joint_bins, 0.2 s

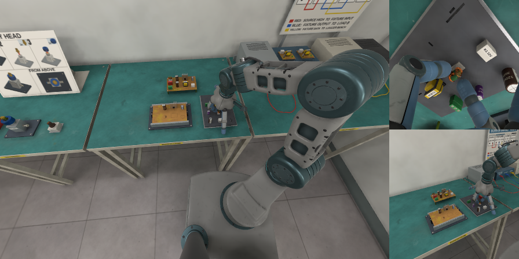R joints 49 -88 9 120 8 39 -67, 484 77 40, 22 3 -97, -16 99 -1, 17, tips 0 -19 158, 124 0 138, 0 18 158, -124 0 138. Torso joints 485. Camera 7 168 641, 50 4 -86, 7 -100 0

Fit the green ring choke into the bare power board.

128 128 130 129 128 125 128 28 128 128 128 128 128 128 128 128 128 128 128 128 128
